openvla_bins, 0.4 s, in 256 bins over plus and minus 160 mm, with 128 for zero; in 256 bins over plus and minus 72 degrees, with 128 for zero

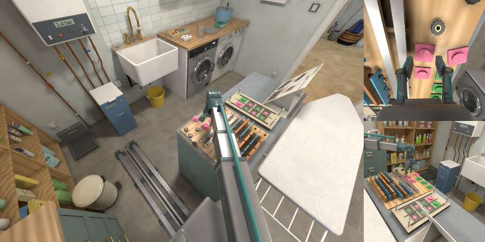R 171 9 894, 0 62 79, -77 -50 39, 50. Base. Camera 1613, 0 -62 -79

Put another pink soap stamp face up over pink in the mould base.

128 140 143 128 128 128 134 128 128 128
